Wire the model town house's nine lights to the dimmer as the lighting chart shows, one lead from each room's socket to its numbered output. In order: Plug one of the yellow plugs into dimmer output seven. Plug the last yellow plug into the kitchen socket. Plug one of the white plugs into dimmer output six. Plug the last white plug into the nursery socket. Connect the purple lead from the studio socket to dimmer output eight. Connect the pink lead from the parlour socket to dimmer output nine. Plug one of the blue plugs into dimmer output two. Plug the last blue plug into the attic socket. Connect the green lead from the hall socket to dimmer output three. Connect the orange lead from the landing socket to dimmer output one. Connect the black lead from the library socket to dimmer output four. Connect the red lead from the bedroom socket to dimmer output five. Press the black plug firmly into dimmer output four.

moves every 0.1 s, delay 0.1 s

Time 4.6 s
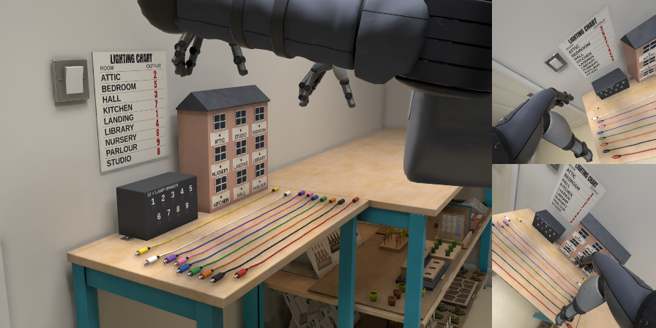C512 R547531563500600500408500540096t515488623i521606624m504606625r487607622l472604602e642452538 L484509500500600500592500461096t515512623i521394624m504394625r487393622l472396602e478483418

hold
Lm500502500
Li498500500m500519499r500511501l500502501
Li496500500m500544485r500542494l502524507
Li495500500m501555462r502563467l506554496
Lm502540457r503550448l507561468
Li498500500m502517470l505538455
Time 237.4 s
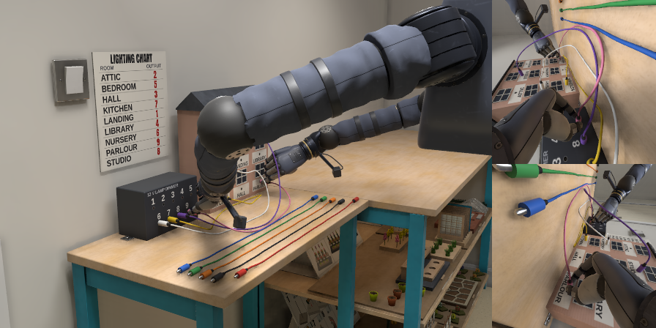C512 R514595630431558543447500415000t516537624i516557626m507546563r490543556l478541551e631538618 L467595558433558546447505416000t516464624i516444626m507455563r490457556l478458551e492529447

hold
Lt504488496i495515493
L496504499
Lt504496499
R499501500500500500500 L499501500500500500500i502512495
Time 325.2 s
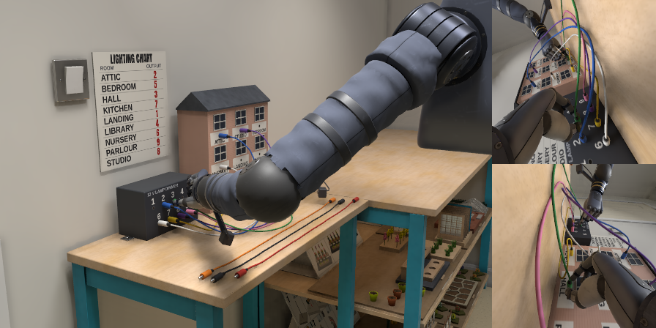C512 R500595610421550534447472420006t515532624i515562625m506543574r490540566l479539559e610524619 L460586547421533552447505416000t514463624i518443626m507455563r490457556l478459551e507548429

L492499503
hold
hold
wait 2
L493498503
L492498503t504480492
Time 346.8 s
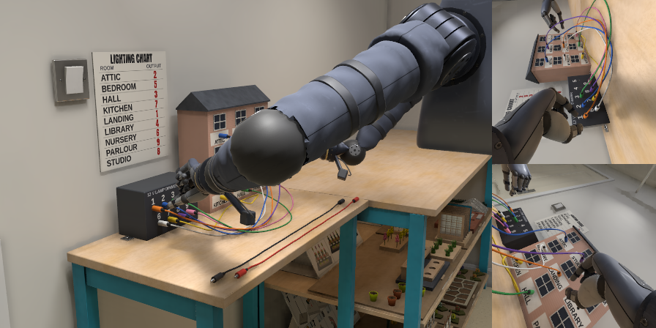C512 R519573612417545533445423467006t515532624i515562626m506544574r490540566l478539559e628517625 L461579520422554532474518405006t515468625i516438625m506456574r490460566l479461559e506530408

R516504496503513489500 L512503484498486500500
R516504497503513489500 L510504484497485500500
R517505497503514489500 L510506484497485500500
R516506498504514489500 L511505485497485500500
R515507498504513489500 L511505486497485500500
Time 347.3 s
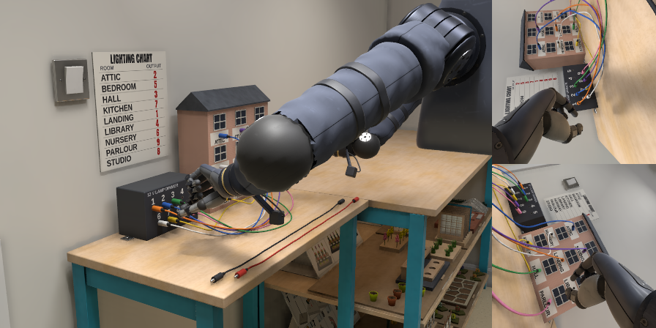C512 R529576611439557554424438480006t515532624i515562626m506544574r490540566l478539559e632515626 L467581511416554507501514401006t515468625i516438625m506456574r490460566l479461559e508532407

R515507498503513489500e488500499 L511505486497485500500
R514506498503513490500 L510505487497486501500
R512505498503512490500 L509505488498487501500
R512505498503512491500 L509506488498488500500
R512506497503511491500 L508506488498488500500
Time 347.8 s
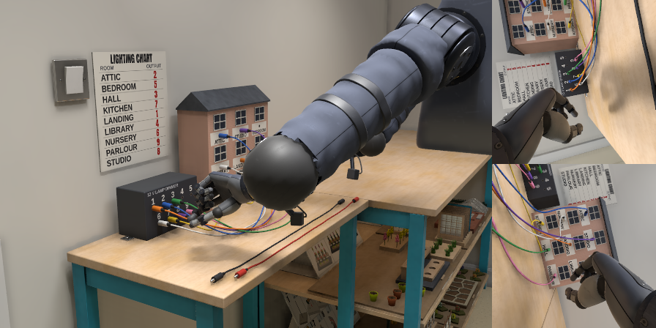C512 R538579611466563570411455497006t515532624i515562626m506544574r490540566l478539559e626516625 L473584502418553481528510404006t515468625i516438625m506456574r490460566l479461559e510539410

R512507496503511491500 L507506489498488500500
R511508495503511492500 L507506489497488500500
R511510493503511491500e479509493 L507508488497487500500
R512511493503512491500 L507509489497487500500
R513511492503512491500 L507508490498487500500
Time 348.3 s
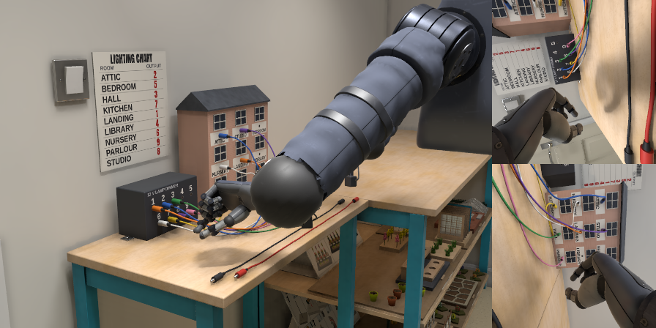C512 R545584608492563578405471514006t515532624i515562626m506544574r490540566l478539559e617521622 L478587494425552461549506413006t515468625i516438625m506456574r490460566l479461559e513546414

R513512491502512491500 L507508489498487501500
R513512491502512491500 L507509487497488501500e503512509
R512511491503511491500 L507509488498488500500
R511511491503510491500e480510489 L506508489498488500500
R510510490502509492500e467493488 L505507491498490500500
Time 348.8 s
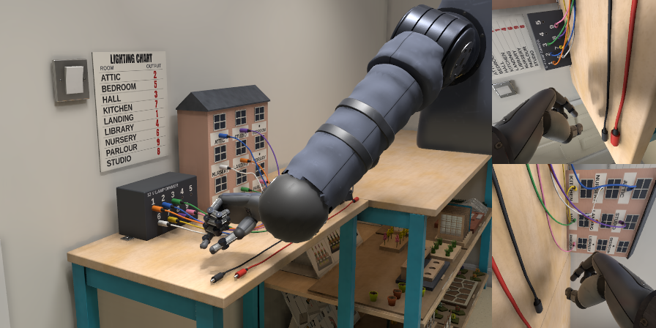C512 R554590604521558579407486535006t515532624i515562626m506544574r490540566l478539559e608530617 L482592487436550442568503427006t515468625i516438625m506456574r490460566l479461559e515553420

R508510489501508493500e442465483 L504506492498491500500
R508507493502508494500e445464480 L504506492498491500500
R508504498503509494500e468483484 L504506493499492500500
R508506497501508495500e482496488 L504504495499493500500
R507507497501506496500e485498489 L504503496499494500500e506507503
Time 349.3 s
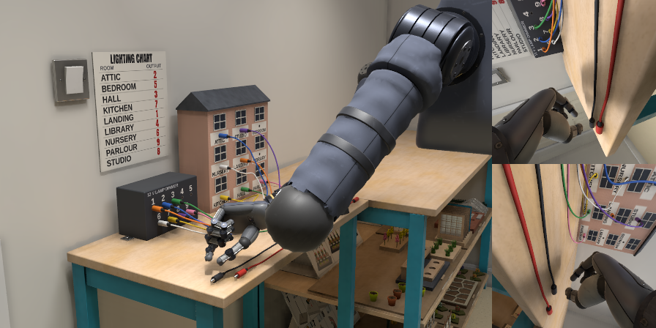C512 R559595600540550577413496549006t515532624i515562626m506544574r490540566l478539559e586520608 L485596482448548430580501440006t515468625i516438625m506456574r490460566l479461559e518558423

R504505498501504497500 L503502496499496500500
R502503498500502498500 L501503497499497500500e508506500
R501501499500501499500 L500502498
L501500500
hold
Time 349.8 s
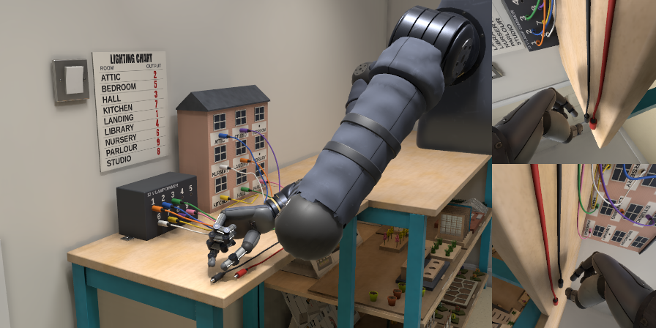C512 R562597598548547574416499554006t515532624i515562626m506544574r490540566l478539559e582520605 L486597480453547425585500447006t515468625i516438625m506456574r490460566l479461559e521561424

hold
R501503500500501499500 L500502500e504504500
R502506501 L500505500500499500500
R501508500e498503497 L500508499e509506500
R501509500 L500509499501499501500
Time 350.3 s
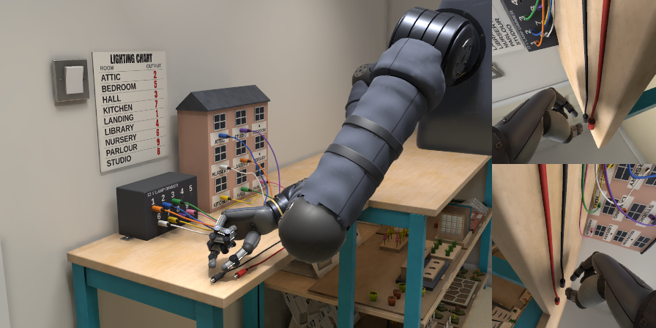C512 R562598598549547574417500555006t515532624i515562626m506544574r490540566l478539559e582521605 L486598480453547425585500447006t515468625i516438625m506456574r490460566l479461559e522562425

R501508500 L500508499e509506499
R500506500499500500500 L499505500500500500500
R500504500 L499503501e507505500
R500503500 L498502501
R500502500 L498502501
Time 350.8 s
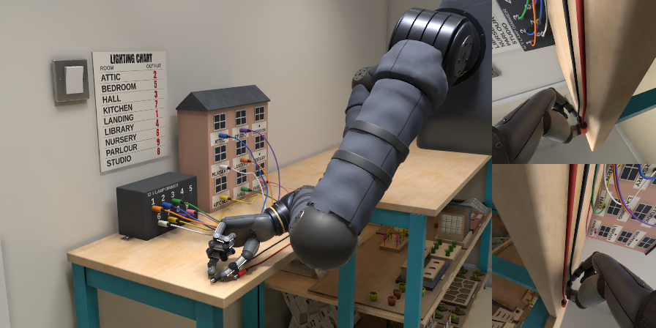C512 R563602599549547573417501555006t515532624i515562626m506544574r490540566l478539559e582523604 L486601480454547425585500448006t515468625i516438625m506456574r490460566l479461559e527565424

R500501500 L498502501
L499501501
R501501500
hold
hold
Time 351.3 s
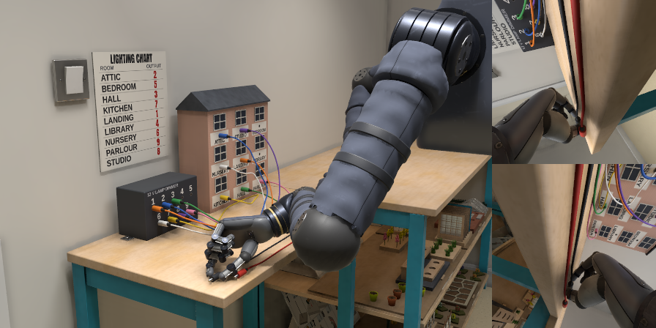C512 R563602599549547573417500555006t515532624i515562626m506544574r490540566l478539559e582524604 L485602480454547425585500448006t515468625i516438625m506456574r490460566l479461559e527565425

L500501500
Ri500499499
L500501500
hold
hold
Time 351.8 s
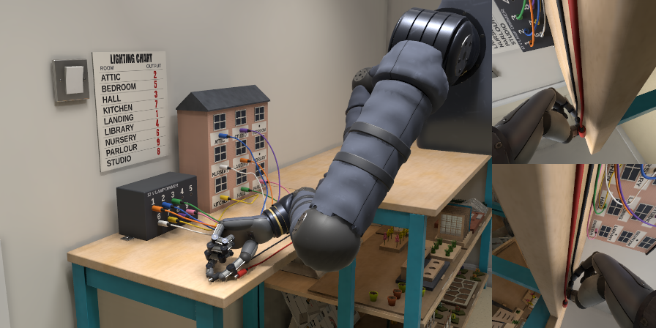C512 R563603599549547573417500555006t515532624i515562625m506544574r490540566l478539559e582524604 L485602480454547425585500448006t515468625i516438625m506456574r490460566l479461559e527565425

Rt501506498i501493498m500500499r500500499 Li499500501
Rt501512496i502487496m500500497r500500497l501500497 L501501501t501494500i500503501e505503500
Rt501511497 L501500501i500504500
Rt501503500i501495499m500500497r500500497 L501500501t500494500i501507500e506504500
Rt500501500i500497499m500500497r500500497l501500498 Lt500498499i501505499
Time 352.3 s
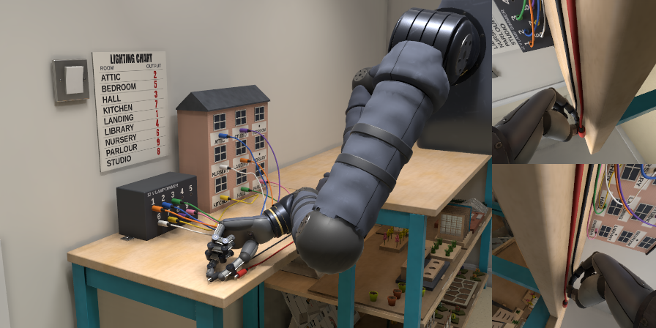C512 R563602599549547573417500555000t515536623i516559624m506544572r490540563l479539557e582524604 L485602480454547425585500448002t515464625i515439626m506456574r490460566l479461559e528566425

Rm500500497l500500498 Lt501494498i501507498m500500499
Rt500504499i500496499m500500497r500500497l500500498 Lt502491497i502509496m500500497r500500497l501500497
R500501500m500500497l500501498
Rt501504499m500500497r500501498 Li501509497m500500497r500500497
Ri501496499m500500497l500501499 Lt501492498m500500497r500500497l500500498
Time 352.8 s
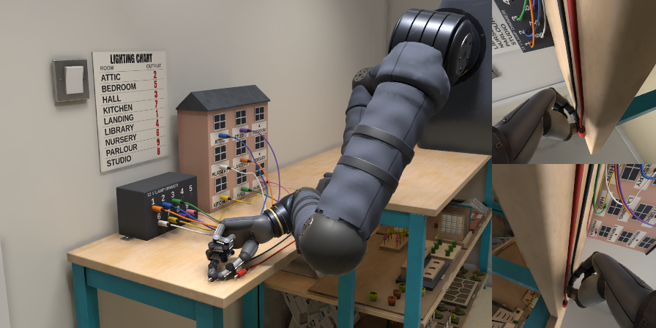C512 R563602599549547573417500555001t515535623i516559625m506544568r491540559l479540554e582524604 L485602481454547425585500448000t515463624i516441626m506456572r490460563l479461557e529567425

Rl500501499 Lt500493498i501508498m500500497l500500498
Rr499501499 Lt501494498i501507498m500500497r500499497
Lt501493498i501508498m500500497l500499498
Li501507498m500500497
R500500500t501508498i501493498m500501499r500501499 L500499500t501494498i501506498m500500499r500499500
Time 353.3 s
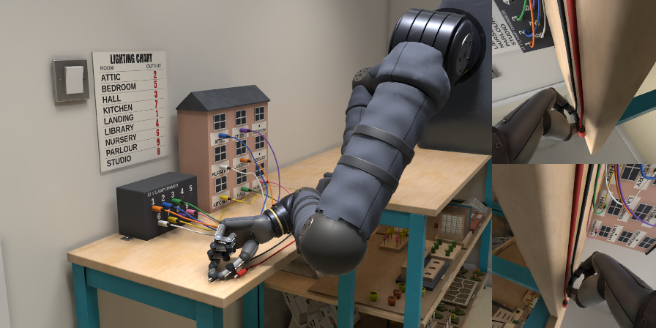C512 R563602599549547573417500555001t515535623i516559625m507544565r490541558l479541552e582524604 L485602481454547425585500448000t515464624i516441626m506456567r490459559l479460554e530567425

R500499500i501492498l500500499 L499498500t501492498i501508498e504502498
R500496499t501508498m500501499r500501498 L499495499500501500500t501493498i501507498
R500492499501499500500t501505499i501494498m500500499 L500491499e505501496
R499490499501498500500t500502500i500497499m500499500r500501500 L500489500500502500500
R499489499500498500500m500499502r500500502l500500501 L500489501500502500500e505501497
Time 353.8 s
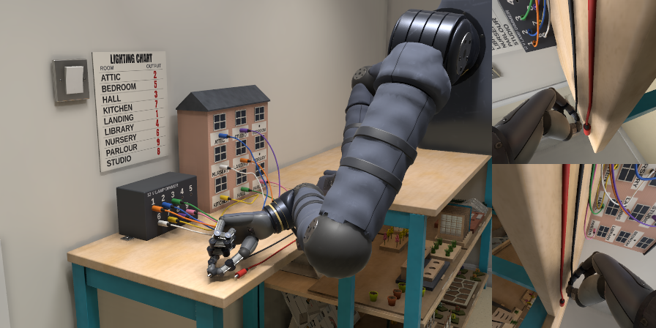C512 R563600598548547574416500554001t516536624i516558625m507545563r490542556l478541551e582523604 L485600480453547426585500447000t515464625i516441626m506456567r490458559l479460553e531567424

R499489499500498500500t500503499i500498499l501500502 L500489502499502500500
R499489500500498500500t500505499i500497500m500500502r500499502 L501492503499503500500e505503499
R498490501500497500500 L501494505500504501500
R498491501500496500500 L502495507500505500500
R497492502501494500500i501494498m500500501l500499501 L501495511500507500500
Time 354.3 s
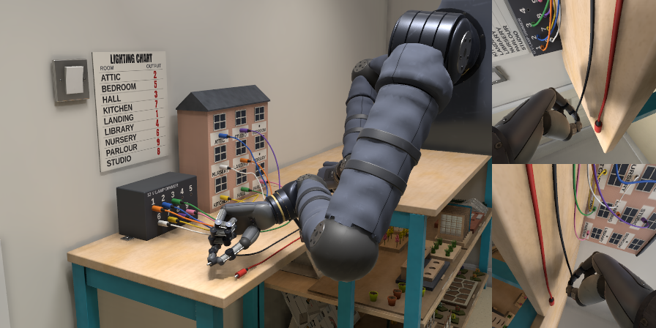C512 R561594598544547576413500550001t515536624i516559626m507544566r490542559l479541553e582518605 L485595482448547428581500442000t515464625i516441626m506456567r490458559l479460553e533568423

R494492504501491501500 L500494514500509500500
R493492505500489501500e499483503 L500493516500511500500
R492492506500487501500 L500493518500512500500
R490491507500485502500t500506499 L499493519500514500500
R489491508500484502500e512486512 L498493519500516500500
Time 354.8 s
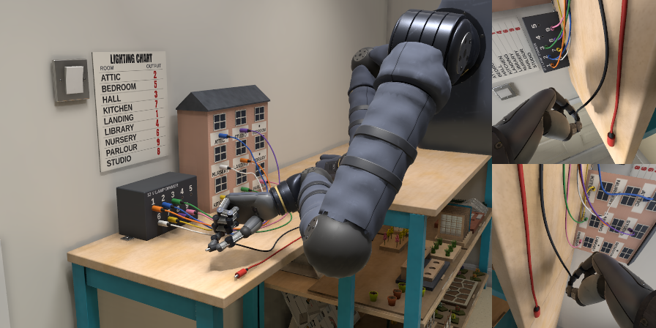C512 R557590601527547584405498531001t515536624i516558625m507544566r490542559l479540554e582511607 L485592492435547440568500427000t515464625i516441626m506456567r490458559l479460553e531567423

R489492509500484502500e518490515 L498493521500517500500
R490492509500483502500t501506498i501494499e520488516 L497492523500518500500
R490492510500482502500t501507497i501493498l500501499e526489518 L496492524501518500500
R489492511500482503500t501505498i501493498e534493521 L496493525501518500500t501491497i502508497r500500499
R488493512500482503500t500506498i501492498m500500499r500500499e539495521 L496492525500518500500t501490497i502510497m500500498l500499499
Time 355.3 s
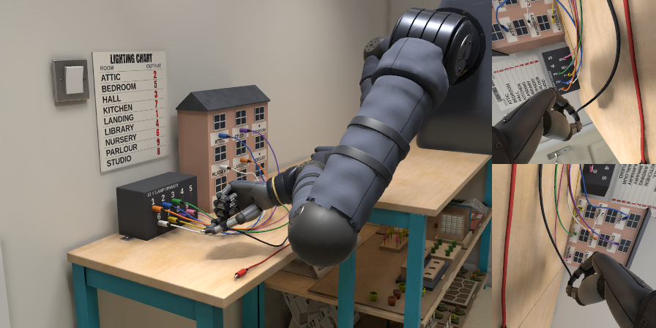C512 R550585606497547588400495499000t515536624i516559626m507544567r490542559l478541553e592504615 L482587505419547464540500408000t515464625i516441626m506456567r490458559l479460553e525562421

R488494511499482502500t500508498i501492498e540494519 L496493524500518499500t501489497i502511497r500499498
R487492511500483502500t500510497i501491497m500501498r500501498l500500499e538493515 L495493523501517499500t501488496i501512496m500500497l500499499
R488493510500484502500i502490496m500501498l500501498e535495512 L495494521500516500500t501487496i501513496r499499498l500499499
R487493510499485503500t501512496i502489496m500501498r500501498e531494510 L495494520500514500500m500499498l500499499
R487494511499486502500e529497507 L496495519500513500500
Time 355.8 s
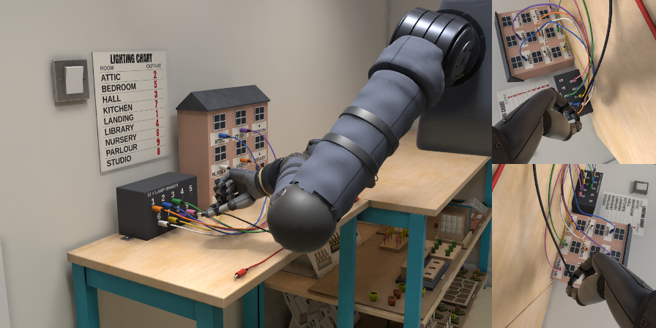C512 R542581612467547582406491468000t515536624i516558625m507545564r490543557l478542552e612501624 L480584519412547491509499400000t515463624i516442626m506455564r490457557l478458552e518556420

R487494511499487502500e530499507 L496495519501513500500t501489496i502511496l500500499
R488495511498486502500m500500499e530502505 L496496519501513499500t501493498i501508497
R487494511498486502500e528503504 L496496520500514500500t501492497i502509497m500501501l501501500
R485494512498486502500e525505502 L495497521500514500500t501490497i502510497e494495502
R485494513498486502500e522508501 L495498521500513499500t501491497i501509497e489490507
